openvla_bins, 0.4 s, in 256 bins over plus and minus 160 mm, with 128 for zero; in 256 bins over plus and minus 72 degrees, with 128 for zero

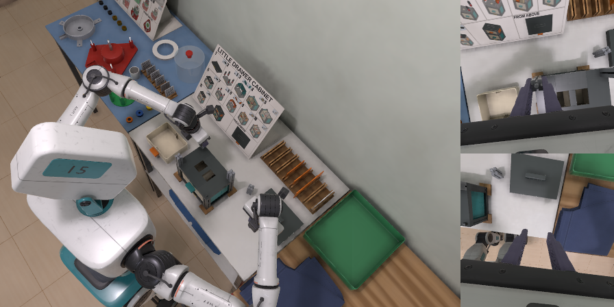R 90 256 1175, -5 45 89, 63 71 -32, 44. L -108 -49 1391, 16 29 94, 63 70 -32, 21. Base. Camera 1402, 5 -45 -89

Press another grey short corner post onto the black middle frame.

128 128 128 128 128 128 88 128 131 135 128 128 128 0 128 128 128
